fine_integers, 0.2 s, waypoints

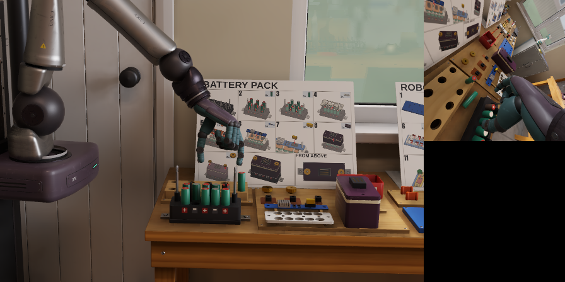R 469 72 115, -1 -22 -98, 99 13 -4, 49, tips 15 3 124, 15 91 126, 6 44 74, -10 40 66, -21 39 60. Base. Camera 734 -1326 475, -20 96 -22, 98 20 1
46862,7220,11452,19647,22531,-2558,4938,1470,279,12412,1470,9057,12554,594,4377,7389,-983,3992,6595,-2104,3932,5978,0,0,0

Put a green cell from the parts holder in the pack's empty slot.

47612,8186,10205,21445,20362,-2832,4908,1473,307,12412,1467,9076,12516,593,4381,7377,-987,4032,6561,-2157,3940,5915,-5,5,-2
